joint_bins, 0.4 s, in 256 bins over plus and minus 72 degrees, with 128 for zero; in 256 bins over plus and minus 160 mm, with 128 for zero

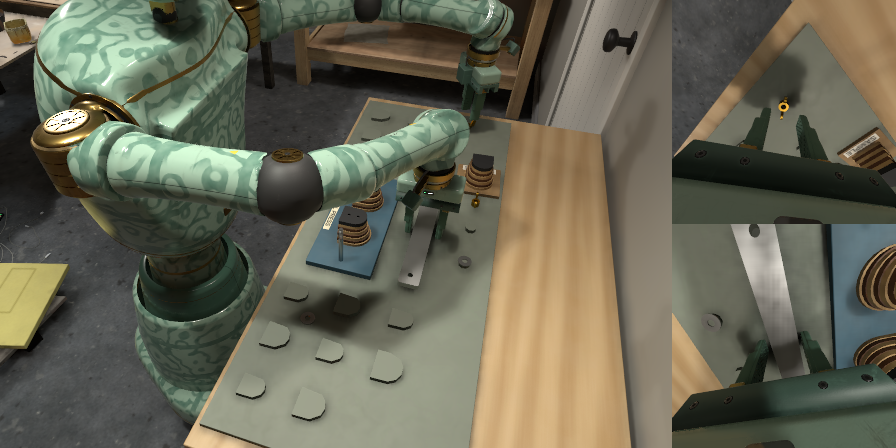R joints 106 5 -102 69 -111 96 -56, 566 0 31, 0 0 -100, -100 1 0, 46. L joints 97 50 -82 70 124 -115 89, 599 391 62, 0 0 -100, 52 -85 0, 37. Torso joints 241. Base. Camera 613 -673 686, -22 68 -70, 95 31 0

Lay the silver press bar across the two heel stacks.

128 128 128 127 128 128 128 107 128 128 128 128 128 128 128 85 128 128 128 128
